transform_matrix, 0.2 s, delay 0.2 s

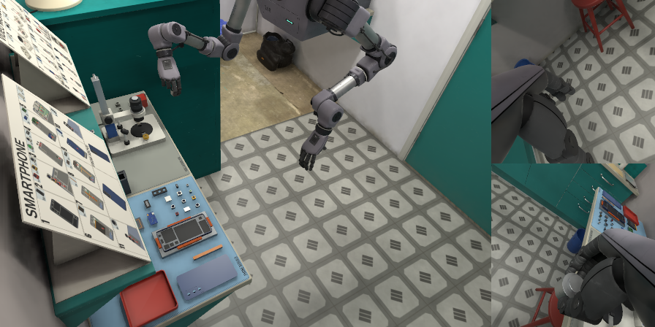R 427 -211 985, -1 -4 -100, 25 97 -5, 28, tips 15 24 124, 22 67 126, 5 68 125, -12 42 56, -28 40 51. L 81 304 825, -33 10 -94, -94 8 34, 96, tips 15 12 123, 26 -105 124, 5 -106 125, -16 -106 122, -40 -102 103. Base. Camera 958 912 1857, -44 -52 -73, -80 60 5
right matrix: -0.968 0.251 -0.013 0.427 0.252 0.967 -0.044 -0.211 0.001 -0.046 -0.999 0.985; gripper: 0.028; thumb: 0.015 0.024 0.124; index: 0.022 0.067 0.126; middle: 0.005 0.068 0.125; ring: -0.012 0.042 0.056; little: -0.028 0.040 0.051
left matrix: -0.105 -0.937 -0.333 0.081 -0.992 0.075 0.101 0.304 -0.070 0.341 -0.937 0.825; gripper: 0.096; thumb: 0.015 0.012 0.123; index: 0.026 -0.105 0.124; middle: 0.005 -0.106 0.125; ring: -0.016 -0.106 0.122; little: -0.040 -0.102 0.103
base: 0.000 0.000 0.000

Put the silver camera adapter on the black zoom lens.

right matrix: -0.968 0.251 -0.013 0.428 0.251 0.967 -0.045 -0.210 0.001 -0.046 -0.999 0.985; gripper: 0.014; thumb: 0.017 0.045 0.118; index: 0.021 0.055 0.122; middle: 0.005 0.058 0.122; little: -0.027 0.040 0.051
left matrix: -0.105 -0.937 -0.332 0.082 -0.992 0.075 0.102 0.305 -0.070 0.340 -0.938 0.826
base: -0.033 -0.019 -0.015
